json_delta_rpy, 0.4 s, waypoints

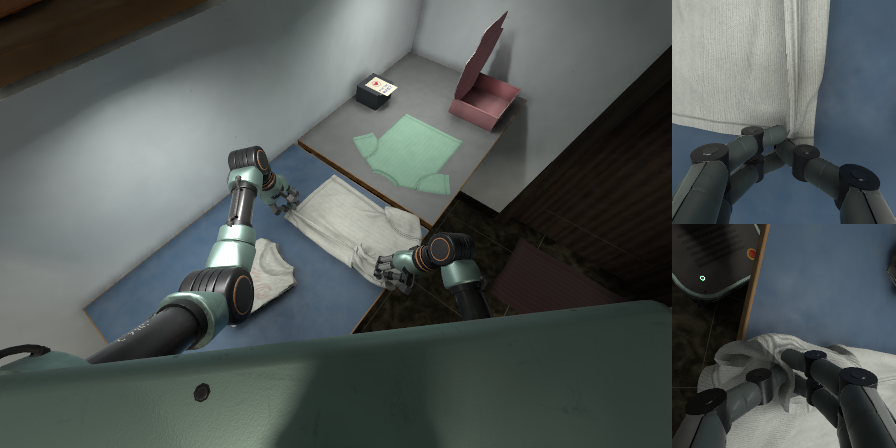R 343 -164 830, 12 46 -88, 42 78 46, 0, tips 0 -5 142, 12 6 145, -12 7 145. L 586 88 844, 7 -26 -96, -69 69 -24, 0, tips 0 2 141, 12 -6 145, -12 -5 144. Base. Camera 119 -8 1540, 49 -5 -87, -11 -99 0

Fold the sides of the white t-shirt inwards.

{"right": {"position": {"x": 1.0, "y": -2.2, "z": -9.0}, "rotation": {"roll": 2.2, "pitch": -1.3, "yaw": -1.0}, "thumb": {"thumb_x": 0.0, "thumb_y": 17.7, "thumb_z": -10.2}, "index": {"index_x": 0.0, "index_y": -15.9, "index_z": -8.0}, "middle": {"middle_x": 0.0, "middle_y": -17.2, "middle_z": -8.4}}, "left": {"position": {"x": 16.8, "y": -17.0, "z": -10.3}, "rotation": {"roll": 0.7, "pitch": 0.5, "yaw": 0.0}, "thumb": {"thumb_x": 0.0, "thumb_y": -15.8, "thumb_z": -9.4}, "index": {"index_x": 0.0, "index_y": 16.0, "index_z": -8.1}, "middle": {"middle_x": 0.0, "middle_y": 13.5, "middle_z": -7.3}}}
